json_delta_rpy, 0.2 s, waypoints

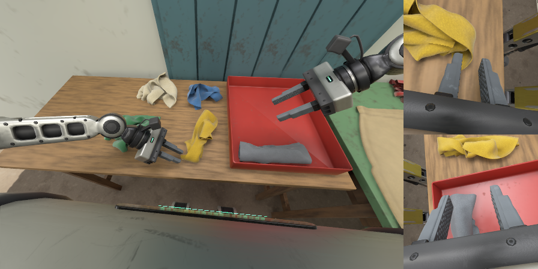R 380 -183 997, -2 70 -71, 100 3 1, 50. L 282 103 842, -6 -73 -68, -100 8 0, 23. Base. Head 5 58. Camera 109 6 1268, 53 5 -85, 9 -100 0

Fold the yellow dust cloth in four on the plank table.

{"right": {"position": {"x": 0.1, "y": 0.0, "z": -0.1}}, "left": {"position": {"x": 0.1, "y": -1.0, "z": -1.0}, "grip": 0.18}, "base": {"forward": -0.1, "left": 0.0, "turn_left": 0.0}}
